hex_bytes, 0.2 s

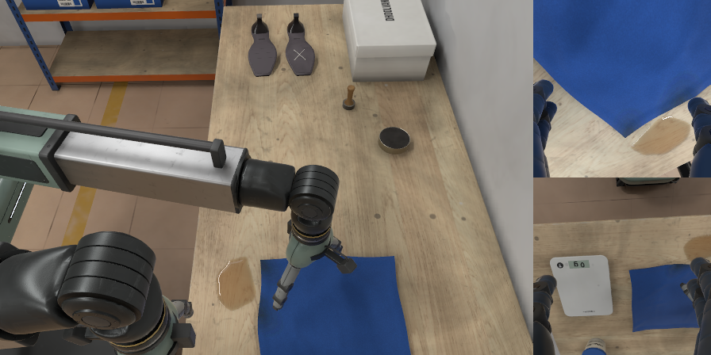R -132 572 158, 0 100 0, 1 0 100, 126, tips 0 -75 146, 12 74 147, -12 74 147. L 50 753 370, 0 100 0, -68 0 -73, 126, tips 0 75 145, 12 -74 147, -12 -74 147. Camera 829, -2 79 62, 100 3 0

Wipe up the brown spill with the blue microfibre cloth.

8008008008008008000008008008008008008008008008008588308E48037EC82E000800800800800800800800800800
